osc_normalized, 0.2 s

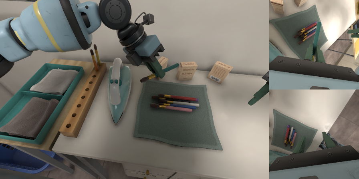R 420 -285 1011, 0 0 -100, -79 -62 0, 56. L 516 -16 1011, -1 -59 -81, -63 -62 46, 11. Base. Head 9 49. Camera 200 12 1284, 65 10 -75, 15 -99 0

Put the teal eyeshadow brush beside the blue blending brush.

[0.000, 0.000, 0.000, 0.000, 0.000, 0.000, -0.02, 0.006, -0.083, -0.070, 0.045, -0.124, -0.185, 0.88, 0.000, 0.000, 0.000, 0.000, 0.000]
